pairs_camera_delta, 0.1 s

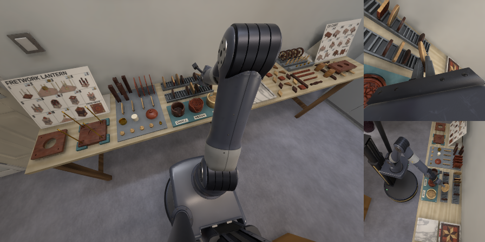R 133 -291 788, -1 -36 93, 38 -86 -33, 8. Base. Head -12 57. Camera 1486, 0 -54 -84

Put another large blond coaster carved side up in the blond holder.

position x=+17 y=+20 z=-6 rotation rx=+2.8 ry=+1.1 rz=-6.7 grip=-8 | base forward=+0 left=+0 turn_left=+0.0
